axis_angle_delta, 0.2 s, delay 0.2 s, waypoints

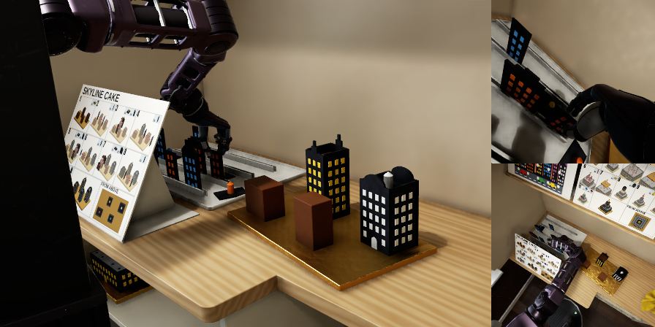R 373 -567 89, 0 0 -100, 17 -99 0, 22, tips 12 22 105, 20 57 105, 6 57 105, -8 34 55, -18 33 50. Base. Camera -840 5 486, 84 -45 -31, -50 -86 -8

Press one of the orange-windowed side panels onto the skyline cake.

position: 0.0 0.0 -0.1; rotation: -0.76 -0.61 0.23 0.1; gripper: 2.0; thumb: 0.0 0.3 0.0; index: 0.0 -0.2 0.0; middle: 0.0 -0.2 0.0; ring: 0.0 0.0 0.0; little: 0.1 0.0 0.0
